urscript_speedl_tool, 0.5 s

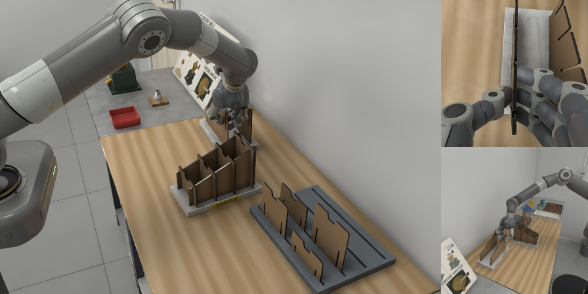R 8 703 1242, -14 89 43, 93 -3 36, 0, tips 0 -12 175, 30 9 176, 0 9 176, -30 9 176. Camera 825, 0 55 84, 100 1 0

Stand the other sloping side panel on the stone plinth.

speedl(in_tool([0.001, 0.000, 0.001, 0.00, 0.00, 0.00]), a=5)
rq_move(229)
set_thumb([0.000, -0.053, 0.011])
set_index([0.000, 0.040, 0.010])
set_middle([0.000, 0.041, 0.011])
set_ring([0.000, 0.040, 0.011])
